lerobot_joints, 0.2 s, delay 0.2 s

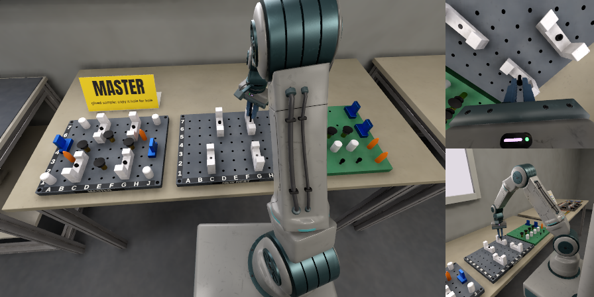R joints -18 29 -19 104 13 49 -148, 555 32 85, 0 1 -100, 63 78 1, 11. Torso joints 493. Base. Head -1 54. Camera -4 149 644, 58 -1 -81, -1 -100 0
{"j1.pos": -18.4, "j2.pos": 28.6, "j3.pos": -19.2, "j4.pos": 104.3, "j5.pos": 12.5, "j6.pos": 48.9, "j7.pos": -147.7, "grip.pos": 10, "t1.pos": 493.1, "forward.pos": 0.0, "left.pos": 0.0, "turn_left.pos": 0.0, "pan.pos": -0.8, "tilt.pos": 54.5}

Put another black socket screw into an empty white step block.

{"j1.pos": -19.6, "j2.pos": 29.8, "j3.pos": -20.7, "j4.pos": 104.8, "j5.pos": 14.2, "j6.pos": 47.6, "j7.pos": -149.0, "grip.pos": 0, "t1.pos": 493.3, "forward.pos": 0.0, "left.pos": 0.0, "turn_left.pos": 0.0, "pan.pos": -1.0, "tilt.pos": 54.4}
